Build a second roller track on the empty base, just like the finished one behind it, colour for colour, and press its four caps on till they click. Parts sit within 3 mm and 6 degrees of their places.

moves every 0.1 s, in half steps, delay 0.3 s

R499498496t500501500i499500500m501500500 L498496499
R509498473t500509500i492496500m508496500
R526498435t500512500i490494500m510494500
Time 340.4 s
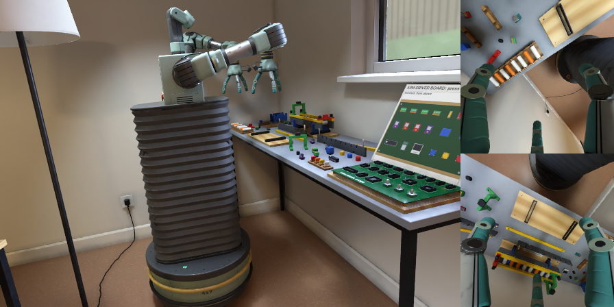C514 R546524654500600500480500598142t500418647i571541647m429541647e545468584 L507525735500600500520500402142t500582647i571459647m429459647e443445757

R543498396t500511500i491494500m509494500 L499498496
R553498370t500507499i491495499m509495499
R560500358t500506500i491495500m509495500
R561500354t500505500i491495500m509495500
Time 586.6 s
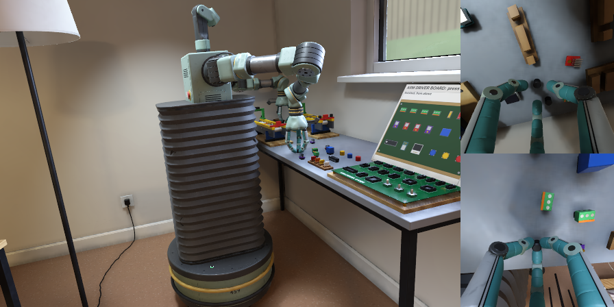C514 R565584580501600500466500406011t500486646i511507646m489506645e563494517 L580579767500600501454499589036t500526646i523487647m478487647e511515751

R469382577500494500500e534424567
R460394598500492500500
R452416616
R447436628500492500500
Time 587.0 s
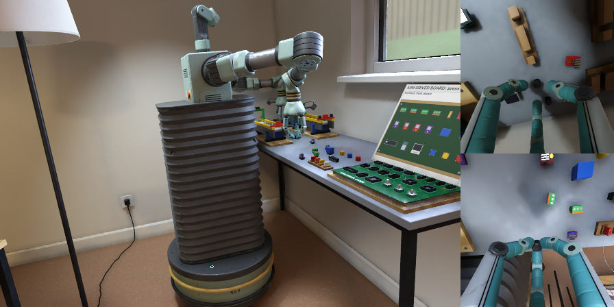C514 R563568585501600500468500405010t500486646i511507646m489506645e563486518 L580579767500600501453499589036t500526646i523487647m478487647e511515751

R445456637
R442470641501492502500
R443484643501494502500
R443496637501494502500
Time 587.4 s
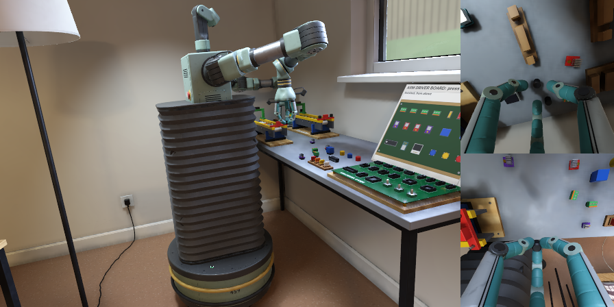C514 R556555602501600500471500404010t500486646i511507646m489506645e570476534 L580579768500600501453499589036t500526646i523487647m478487647e511515751

R452512614e518512646
R462524584
R478524549502498499500
hold
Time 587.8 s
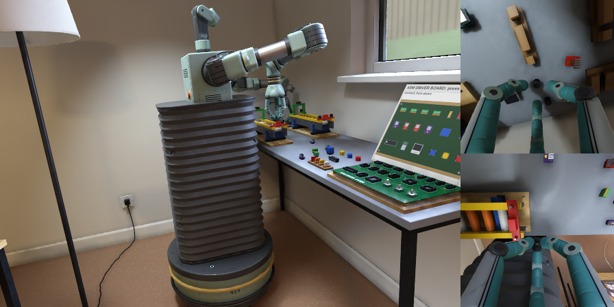C514 R548553623501600499474499403010t500486646i511507646m489506645e578475560 L580579768500600500454499589036t500526646i523487647m478487647e511515751

hold
hold
R498498499
hold
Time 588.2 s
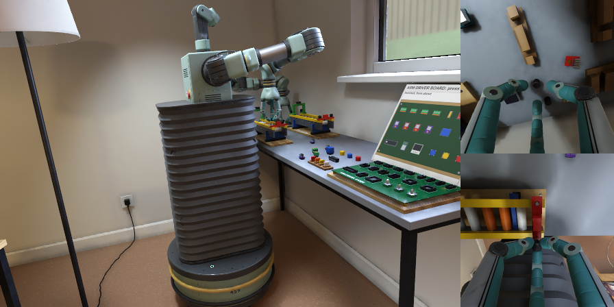C514 R545556632501600499475500403010t500486646i511507646m489506645e579477575 L580579768500600500454499589036t500526646i523487647m478487647e511515751

hold
hold
hold
R498498494
Ri486491492
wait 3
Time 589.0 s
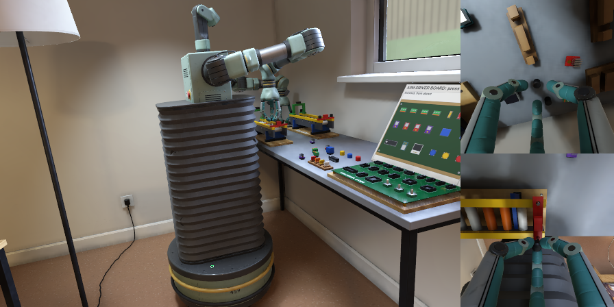C514 R545556632501600500475500403010t500486646i511507646m489506645e579477575 L580579768500600500453499589036t500526646i523487647m478487647e511515751

R497504497500500494500 L497510497499500498500t500499500i498501499m502502499
R497512497501500489500 L497522497t500495498i492504497m508505497
R497516497 L497536497t500499500i498501499m502501499
R498518499 L497540497t500495499i493504498m507504498
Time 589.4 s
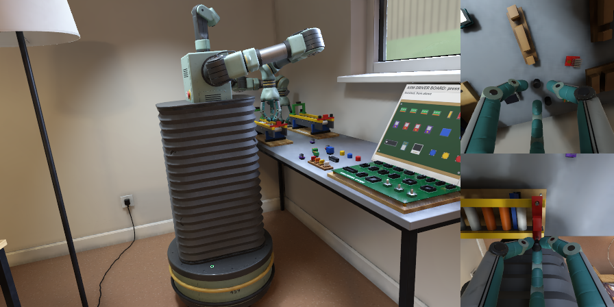C514 R545557632501600500475500403010t500486646i511506646m489506645e579477575 L580579768500600500454499589036t500526646i523487647m478487647e511515751

R498518499 L499532496t500500501i502499501m498498501
R497516497499500498500 L497518497t500498499i497501499m503501499
Lt500501501i503498502m496498502
hold
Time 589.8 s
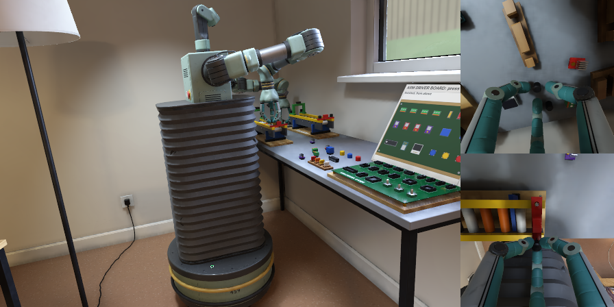C514 R545559632505600500475502403010t500486646i511506646m489506645e579478577 L580584767500600500454500589027t500523646i518490645m483490645e511518750

hold
R499500498
hold
Li502499500
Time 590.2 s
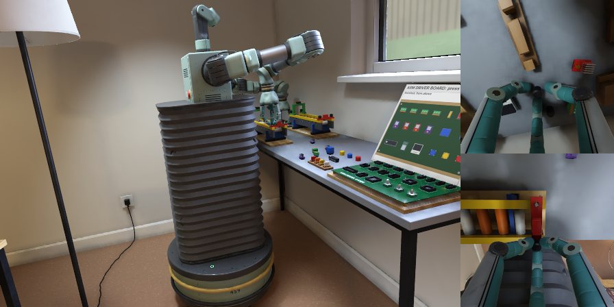C514 R545561632506600500475502403010t500486646i511506646m489506645e579479578 L580587767500600500454500589028t500523646i519489646m482489646e511519750

Lm499499500
hold
Rt500505498i493496496m506496497 Lt500492500i493505500m504502500
Rt500501500i499500500m501500500 Lt500490500i491506500m508505500
Rt500499500i501501500m499501500 Lt500497498i496502498m505503498
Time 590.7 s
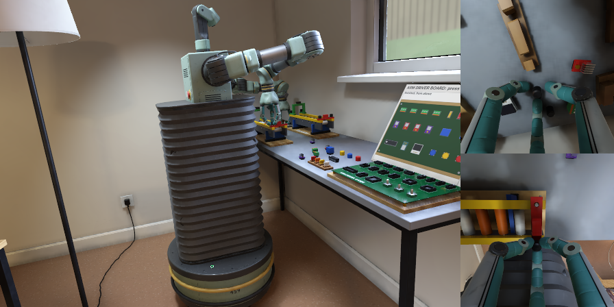C514 R545561632506600500475501403010t500486646i511506646m489506645e579479578 L580586767500600500454500589030t500523647i520488646m481489647e511519750

Rt500498500i502501500m498501500 Lt500493497i490505495m512507495
Rt500496499i503501499m497502499 Lt500488495i486508492m516509492
Rt500493500i507504500m494504500 Li486508493
Rt500495500m494503500
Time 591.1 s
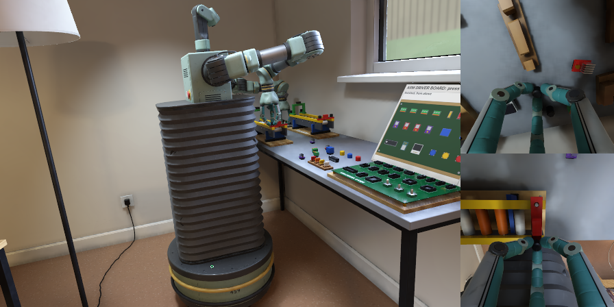C514 R545561632506600500475501403013t500484646i513507647m488507646e579479578 L580586767500600500454500589016t500515646i514492646m486492646e511519750

Rm495503501 Lt500490495m514508492
hold
hold
R498490499
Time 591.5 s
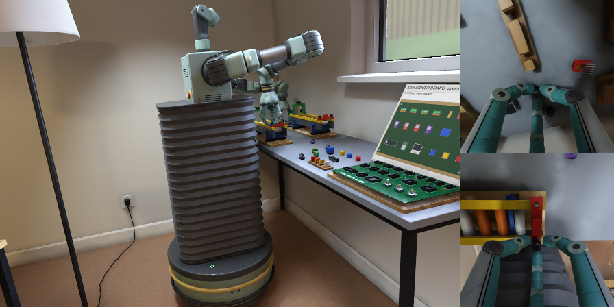C514 R545561632506600500475501403026t500478646i518510646m483510646e579479578 L580587767500600500454500589011t500513646i512494645m489493646e511519750

R498474499
R499452496500506500500 L499486496
R500428494501514502500 L497472497
R507406486502532501500 L497448495500504500500
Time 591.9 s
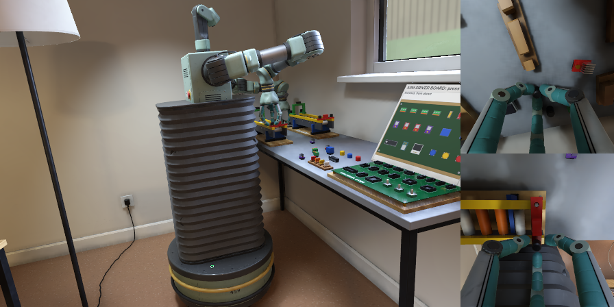C514 R545561632506600500475501403029t500478646i520511647m481511646e579479578 L580587767500600500454500589011t500513646i512494645m489493646e511519750

R516390473503554503500 L492422492500506500500
R529386453503570505500 L484400479500512500500
R542394433503582505500 L471384462500518500500i487506494
R556412415503584505500 L455382440500524500500
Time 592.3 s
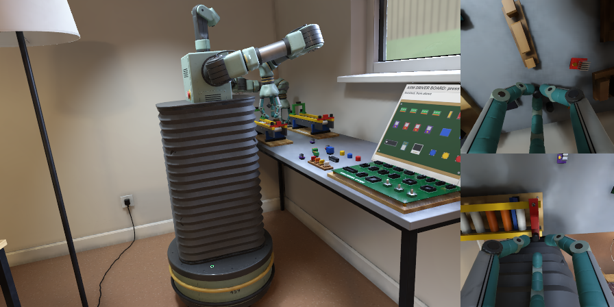C514 R545550631505600500467502406029t500478646i520511647m480511646e578473575 L580583767500600500454500589011t500513646i512494645m489493646e511518750

R565432402502584506500 L439392419500528500500
R568454399502576506500 L424410402500530500500
R564470405501562504500 L417428392499532502500
R550484425501542502500 L411446383499534502500
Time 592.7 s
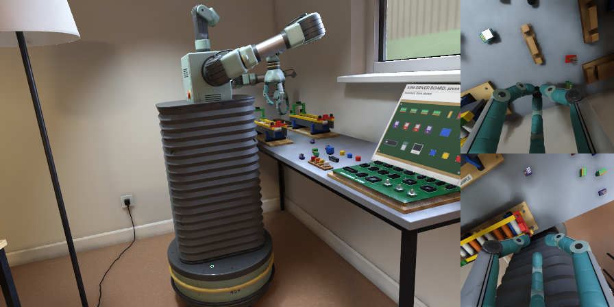C514 R552535621503600500432502427029t500478646i520511647m480511646e575466559 L576566762501600500463500593011t500513646i512493646m489493646e506510755

R530492451 L408458380499534502500
R514496476498512501500 L405470376498534501500
R506498490 L403480377498532501500
L403490377498530501500
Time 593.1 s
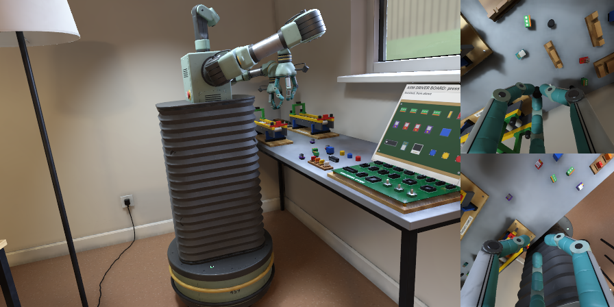C514 R561531608500600501412501452029t500478646i520511647m480511646e570466539 L564556746501600501478500598011t500513646i512493646m489493646e496505761

R499498498500500500500 L405496376499526502500e496518499
L416508388499522502500
L433520410499516502500
L455526440
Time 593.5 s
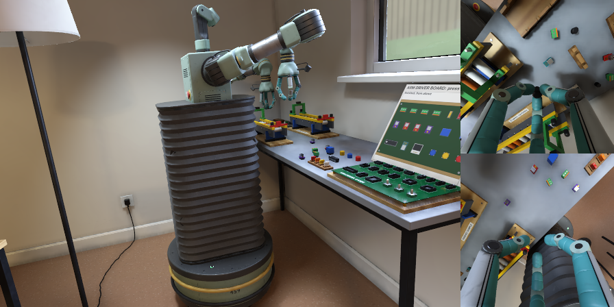C514 R563530606500600500411500455029t500478646i520511647m480511646e569466536 L550553728501600500495500600011t500513646i512493646m489493646e490505763

L474520465498506501500
hold
hold
L497498497
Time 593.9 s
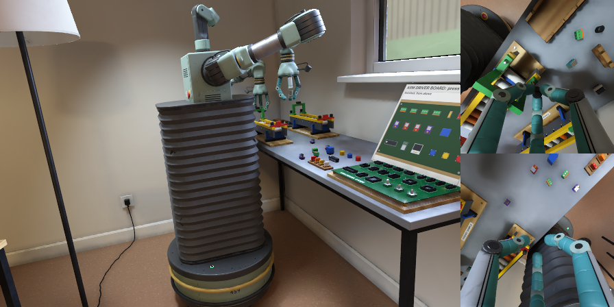C514 R563530606500600500411500455029t500478646i520511647m480511646e569466536 L540556715500600500503500600011t500513646i512493646m489493646e490508763

R498498499
hold
L498502501
L498508501501500498500
L498514501
L498516501
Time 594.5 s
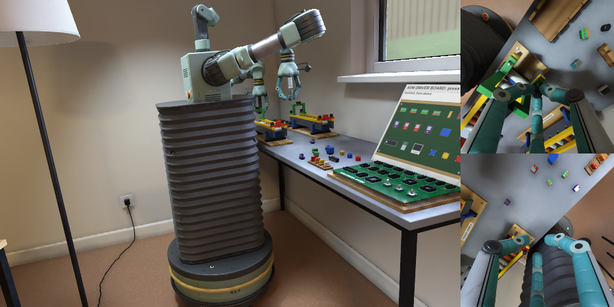C514 R563530606500600500411500455029t500478646i520511647m480511646e569466536 L539556713500600500504500600011t500513646i512493646m489493646e490509762

L498516499499500498500
L498514499
L498512499
hold
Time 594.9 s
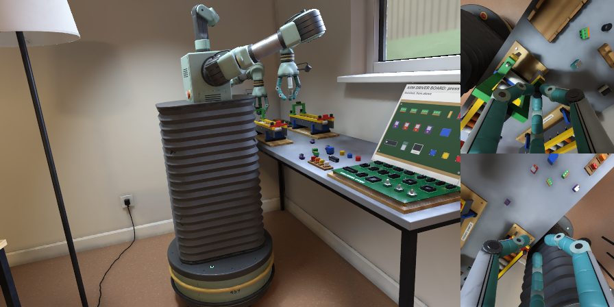C514 R563530606500600500411500455029t500478646i520511647m480511646e569466536 L539558714501600500504500600011t500513646i512493646m489493646e490510762

hold
hold
L499498498
hold
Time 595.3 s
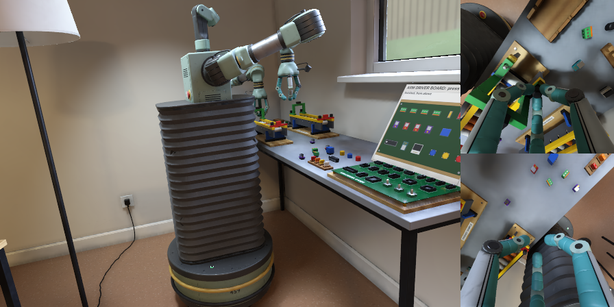C514 R563530606500600500411500455029t500478646i520511647m480511646e569466536 L539561714502600500504500600011t500513646i511493646m488493646e489512762

hold
Lt500495497i493503496m507504496
Lt500499500i499500500m501500500
Lt500501500i501499500m499499500
Lt500503500i502499500m498499500
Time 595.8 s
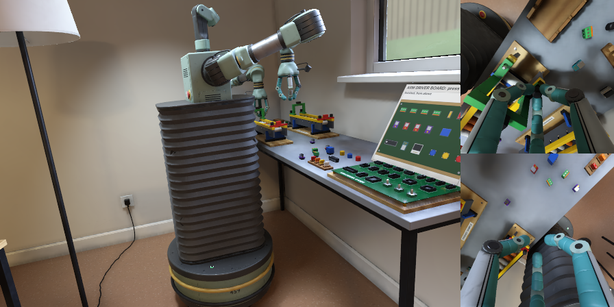C514 R563530606500600500411500455029t500478646i520511647m480511646e569466536 L539561714502600500504500600011t500513646i512493646m488493646e489512762

Lt500504500i503498500m497498500
Lt500507500i506497500m494497500
hold
Lt500504500m496498500
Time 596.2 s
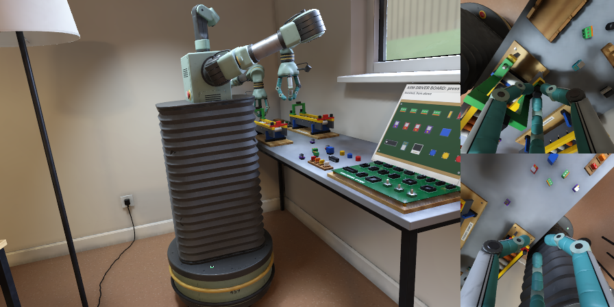C514 R563530606500600500411500455029t500478646i520511647m480511646e569466536 L540561714502600500504500600015t500515646i513492646m487492646e489512762

hold
hold
L498488499i501499500
L498472501
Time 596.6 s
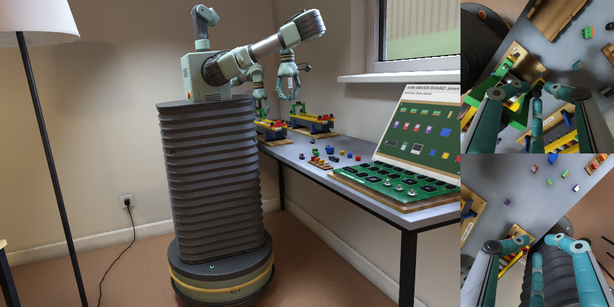C514 R563530606500600500411500455029t500478646i520511647m480511646e569466536 L540561714502600500504500600028t500522646i519489646m481489646e489512762

L497460519500504500500
L497458552500508500500
L497468592500518500500
L499482622500528500500
L498496641501536502500
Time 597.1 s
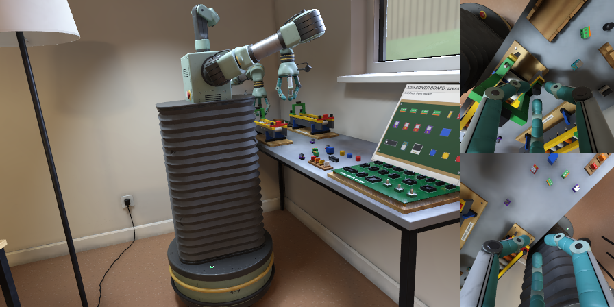C514 R563530606500600500411500455029t500478646i520511647m480511646e569466536 L540558714502600500505500600029t500523646i520488646m480489646e489510763

L497508652502540501500
L497520654502542501500
L496536650502544501500
L497560637502544499500
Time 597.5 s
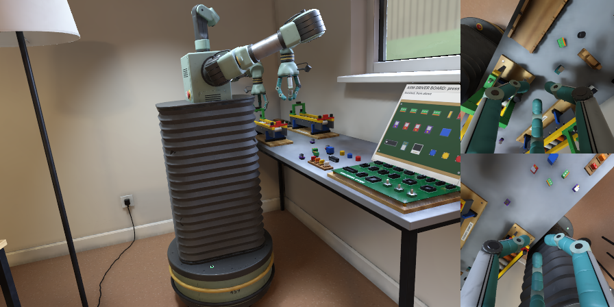C514 R563530606500600500411500455029t500478646i520511647m480511646e569466536 L540555730501600499516501599030t500523646i520488646m480489646e479505766

L496586619502542499500
L497602590502534499500
L497608559502526499500
L498590530502518499500
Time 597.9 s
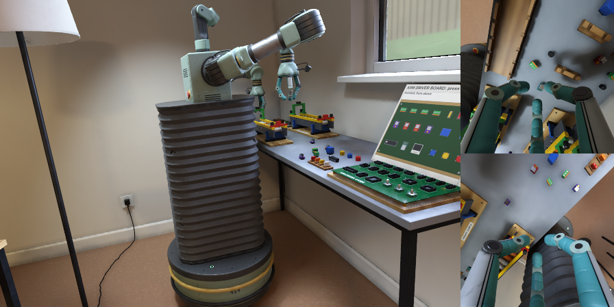C514 R563530606500600500411500455029t500478646i520511647m480511646e569466536 L540560753500600499538501593030t500523646i520488646m480489646e471503767

L499558511
L499526502
hold
L498500499502500499500
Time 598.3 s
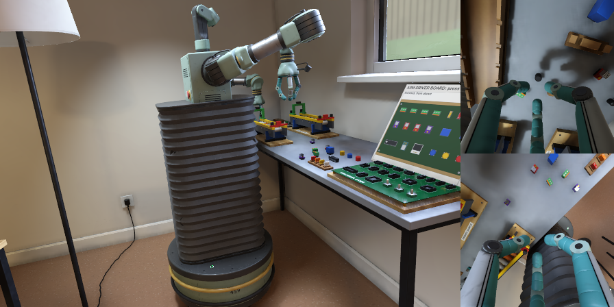C514 R563530606500600500411500455029t500478646i520511647m480511646e569467536 L539575764500600499552501586030t500523646i520488646m480489646e469507767

hold
hold
L499510498
L500522500
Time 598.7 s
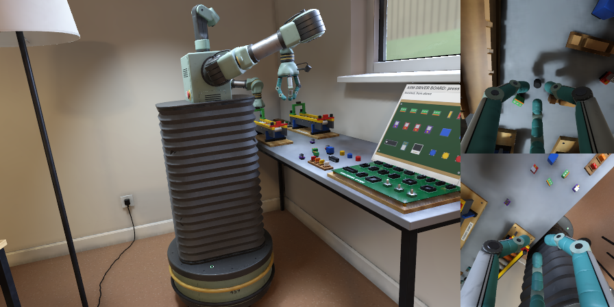C514 R563530606500600500411500455029t500478646i520511647m480511646e569467536 L539579765500600500554500584030t500523646i520488646m480489646e470508767

L500536500
L499542498
L499532498
L499518496
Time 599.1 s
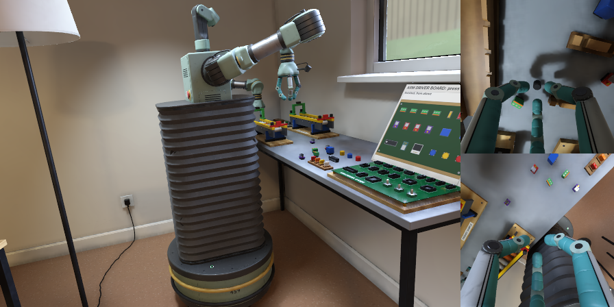C514 R563530606500600500411500455029t500478646i520511647m480511646e569466536 L539581765500600500554500584030t500523646i520488646m480489646e470509767

hold
hold
hold
hold
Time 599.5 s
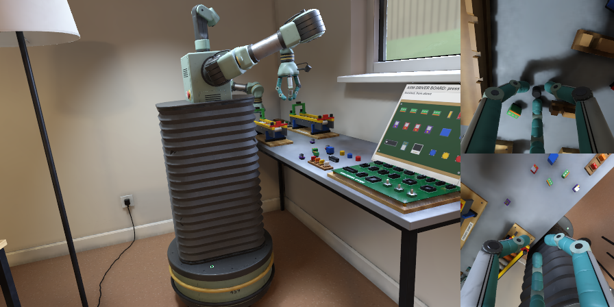C514 R563530606500600500411500455029t500478646i520511647m480511646e569467536 L539586765500600500554500584030t500523646i520488646m480489646e471511766

Lt500493500i494504500m507504500
Lt500499500i499501500m501501500
Lt500495498i494504497m507504497
Lt500491496i488507494m512507494
Lt500488495i486508493m514508493
Lt500504502i505497503m496497503
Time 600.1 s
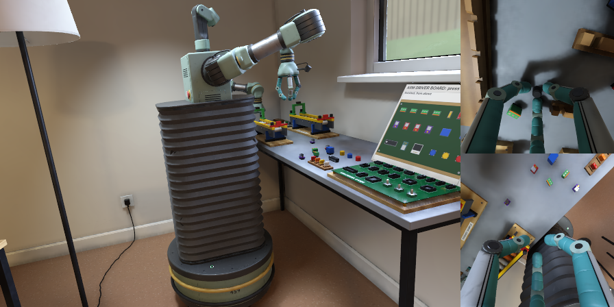C514 R563530606500600500411500455029t500478646i520511647m480511646e569466536 L539587765500600500554500584022t500519646i517490646m484491646e471511766

Lt500501501i500500501m500500501
Lt500496498i494503497m506503497
Lt500490495i487507493m512507493
Lt500491496i489506494
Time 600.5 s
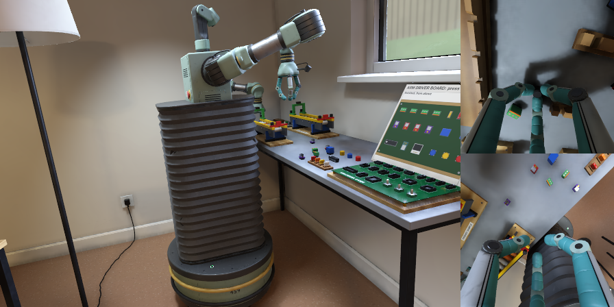C514 R563530606500600500411500455029t500478646i520511647m480511646e569466536 L539587765500600500554500584013t500515645i513493644m488493644e471511766

hold
hold
L499488498
L499474498i491506495
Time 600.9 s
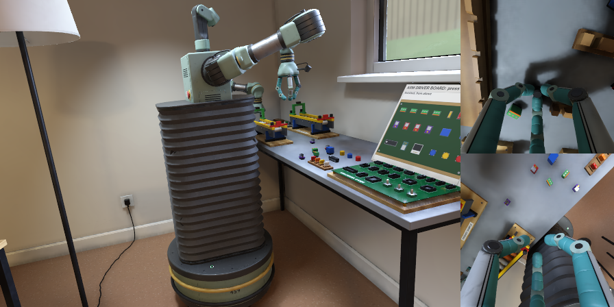C514 R563530606500600500411500455029t500478646i520511647m480511646e569466536 L539587765500600500554500584011t500515644i511493644m489494644e471511766

L499450496502502499500
L498428492502504499500
L493406481500514500500
L488388462500528500500
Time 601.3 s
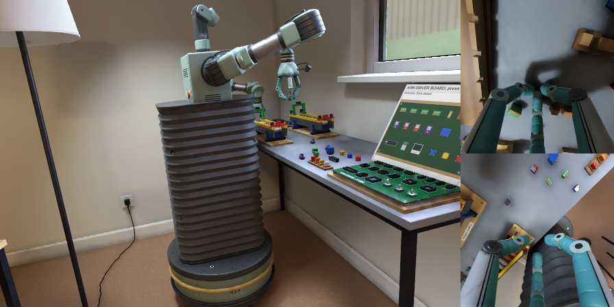C514 R563530606500600500411500455029t500478646i520511647m480511646e569467536 L539586765500600500554500584011t500515645i511493644m489494644e471511766

L480382441498546501500
L476390417500564500500
L470406402501578502500
L467426391501586502500
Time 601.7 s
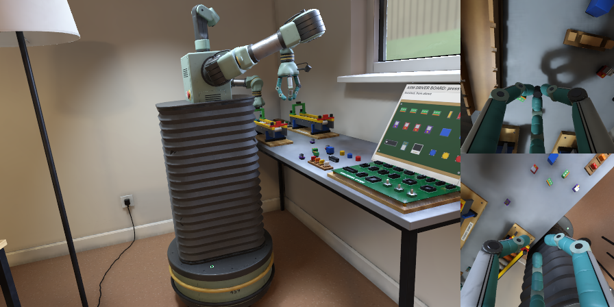C514 R563530606500600500411500455029t500478646i520511647m480511646e569466536 L539574763500600501558499581011t500515645i512493644m490494644e469507767

L466444387501590502500
L465458385498590501500
L464470379498580501500
L460478372498562501500
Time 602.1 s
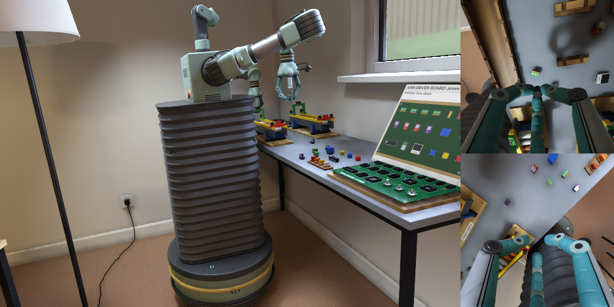C514 R563530606500600500411500455029t500478646i520511647m480511646e569466536 L535559750500600501583499556011t500515645i512493644m490494644e467501768

L458486364500540500500
L457494362
L463506375e575514486
L470520402e563520487
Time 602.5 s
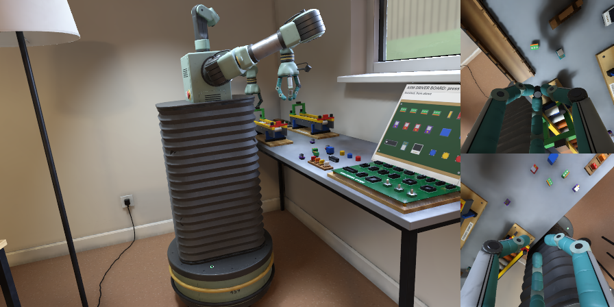C514 R563530606500600500411500455029t500478646i520511647m480511646e569466536 L530554732501600501599499515011t500515645i512493644m490494644e470500768

L478524433
hold
L493510483498500501500
L496502493
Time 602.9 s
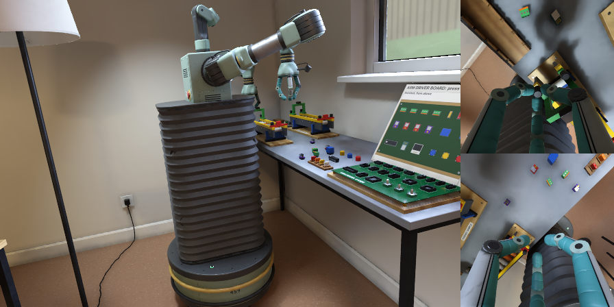C514 R563531606500600500411500455029t500478646i520511647m480511646e569467536 L525554713501600501600499506011t500515645i512493644m490494644e479502766

hold
hold
hold
L499502498503500497500
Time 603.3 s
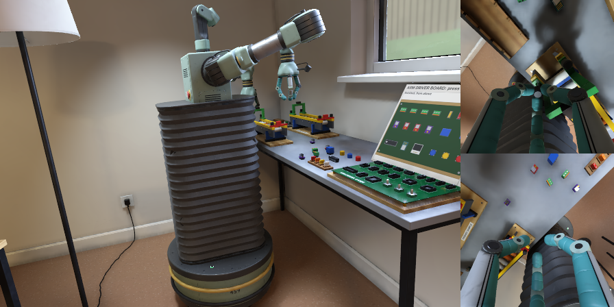C514 R563530606500600500411500455029t500478646i520511647m480511646e569466536 L523557709500600501600499506011t500515645i512493644m490494644e482504765

L499508498505500497500i491507495m509505495
L499512498505500497500
L499514498503500497500
L499516498
L498514499
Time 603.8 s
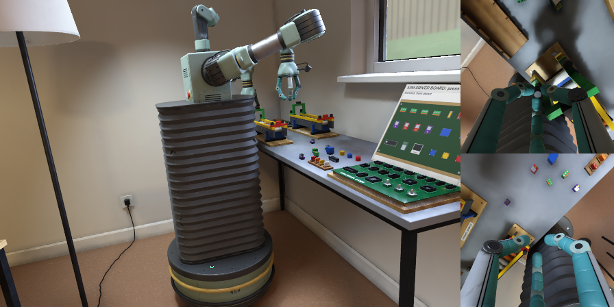C514 R563530606500600500411500455029t500478646i520511647m480511646e569467536 L523557709502600502600498506011t500515645i512493644m490494644e483504765

L498510499
hold
hold
hold
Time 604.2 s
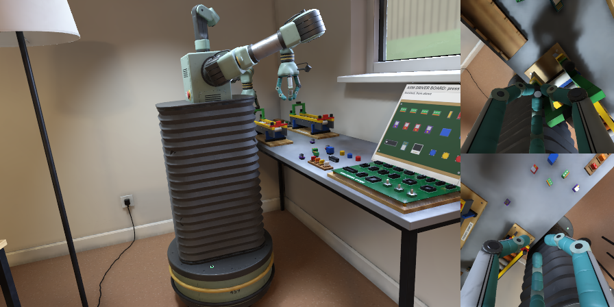C514 R563530606500600500411500455029t500478646i520511647m480511646e569467536 L524560709502600503600497506011t500515645i512494644m490494644e483506765

hold
Lt500496498i495503497m504503498
Lt500501500i499500500m501500500
Lt500502500i501499500m499499500
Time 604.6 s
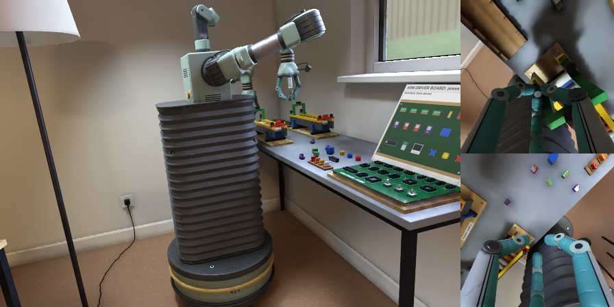C514 R563530606500600500411500455029t500478646i520511647m480511646e569467536 L523561709503600503600497506011t500515645i512494644m490494644e483506765

L499498498t500503500i502499500m498499500
Lt500503500i503499500m497498500
hold
Li503499500m497498500
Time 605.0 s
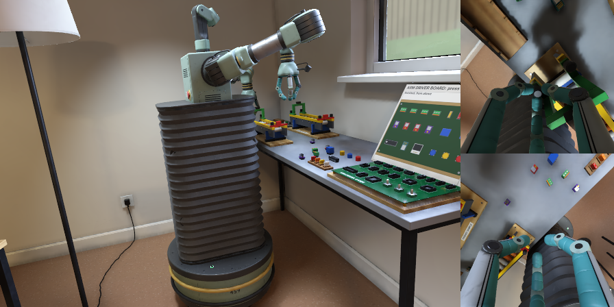C514 R563530606500600500411500455029t500478646i520511647m480511646e569467536 L523561709503600503600497506015t500517645i513493645m489493644e483506765

Lt500502501i503498501m496498501
L498488499t500503501i503497501m495498501
L500470500499500502500m496498501
L508460516t500502501i502498501m497498501
L521460546499500502500m498499501
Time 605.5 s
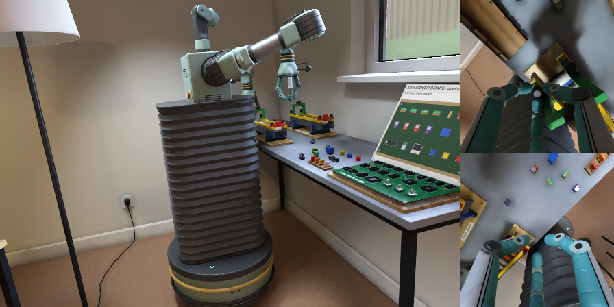C514 R563530606500600500411500455029t500478646i520511647m480511646e569467536 L524561709503600503600497506022t500520645i517491645m485491645e483506765

L536468580
L549480605
L559488621499492498500
L567494627500480494500
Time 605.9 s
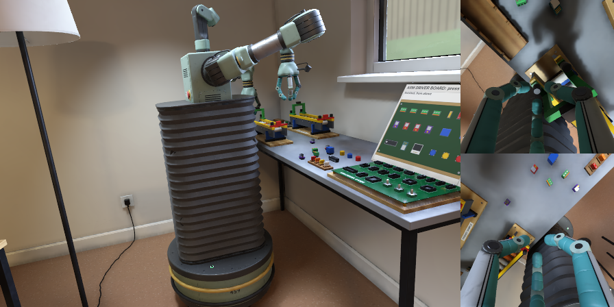C514 R563530606500600500411500455029t500478646i520511647m480511646e569467536 L525556711502600502600498506029t500523647i519489646m481489646e482504765

L571498628501460487500
L579500626501440481500
L586504620500426477500
L592506614498418476500
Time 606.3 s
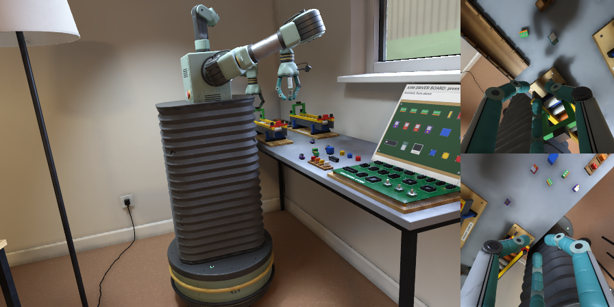C514 R563530606500600500411500455029t500478646i520511647m480511646e569467536 L533554728501600501600498509030t500523647i519489646m480489646e475501767

L600510606495414474500
L610514597493414473500
L618518587491420473500
L622524577492430477500
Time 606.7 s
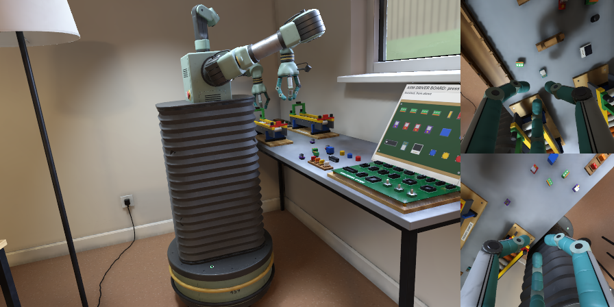C514 R563530606500600500411500455029t500478646i520511647m480511646e569467536 L546555746511599503590489542030t500523647i519489646m480489646e473502767

L626532568493448483500
L628540561497468488500
L625554552
L617570543
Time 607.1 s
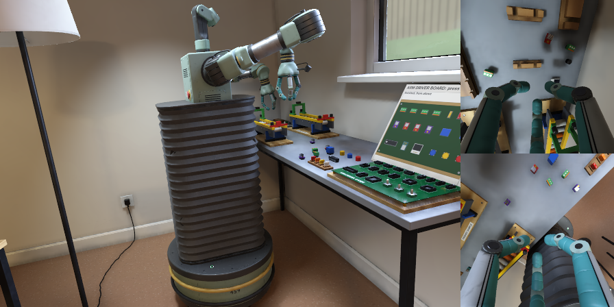C514 R563530606500600500411500455029t500478646i520511647m480511646e569467536 L563558761521598505563482575030t500523647i520489646m480489646e481506765

L596584533
L565592520
L537580509
hold
